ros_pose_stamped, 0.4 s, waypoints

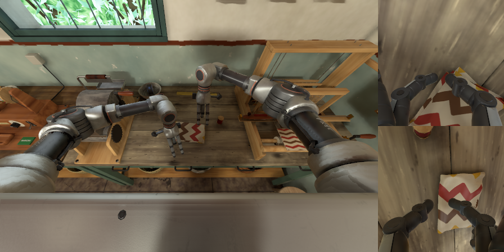R 600 -75 981, -21 1 -98, -98 2 21, 23, tips 0 -21 145, 23 102 129, 0 20 146, -23 102 129. L 461 92 909, -5 -1 -100, 93 37 -5, 10, tips 0 16 144, 23 -99 132, 0 -12 145, -23 -99 133. Base. Head 0 56. Camera 121 0 1557, 56 0 -83, 0 -100 0
right_pose: {position: {x: 0.5995, y: -0.0748, z: 0.9811}, orientation: {x: 0.697, y: -0.710, z: -0.076, w: 0.073}}
right_gripper: {position: 0.0226}
right_thumb: {thumb_x: 0.0000, thumb_y: -0.0208, thumb_z: 0.1453}
right_index: {index_x: 0.0230, index_y: 0.1024, index_z: 0.1292}
right_middle: {middle_x: 0.0000, middle_y: 0.0195, middle_z: 0.1464}
right_ring: {ring_x: -0.0230, ring_y: 0.1024, ring_z: 0.1292}
left_pose: {position: {x: 0.4614, y: 0.0922, z: 0.9087}, orientation: {x: -0.563, y: -0.826, z: 0.018, w: 0.016}}
left_gripper: {position: 0.0105}
left_thumb: {thumb_x: 0.0000, thumb_y: 0.0158, thumb_z: 0.1440}
left_index: {index_x: 0.0230, index_y: -0.0994, index_z: 0.1321}
left_middle: {middle_x: 0.0000, middle_y: -0.0124, middle_z: 0.1452}
left_ring: {ring_x: -0.0230, ring_y: -0.0987, ring_z: 0.1327}
base: {forward: 0.0000, left: 0.0000, turn_left: 0.000}
head: {pan: 0.000, tilt: 0.977}

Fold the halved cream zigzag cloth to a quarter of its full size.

right_pose: {position: {x: 0.6005, y: -0.0756, z: 0.9815}, orientation: {x: 0.697, y: -0.710, z: -0.076, w: 0.073}}
right_gripper: {position: 0.0232}
right_thumb: {thumb_x: 0.0000, thumb_y: -0.0217, thumb_z: 0.1449}
right_index: {index_x: 0.0230, index_y: 0.1021, index_z: 0.1297}
right_middle: {middle_x: 0.0000, middle_y: 0.0196, middle_z: 0.1464}
right_ring: {ring_x: -0.0230, ring_y: 0.1023, ring_z: 0.1293}
left_pose: {position: {x: 0.4734, y: 0.1022, z: 0.9087}, orientation: {x: -0.344, y: -0.939, z: 0.014, w: 0.007}}
left_gripper: {position: 0.0126}
left_thumb: {thumb_x: 0.0000, thumb_y: 0.0162, thumb_z: 0.1452}
left_index: {index_x: 0.0230, index_y: -0.1032, index_z: 0.1292}
left_middle: {middle_x: 0.0000, middle_y: -0.0144, middle_z: 0.1469}
left_ring: {ring_x: -0.0230, ring_y: -0.1030, ring_z: 0.1285}
base: {forward: 0.0000, left: -0.0002, turn_left: 0.000}
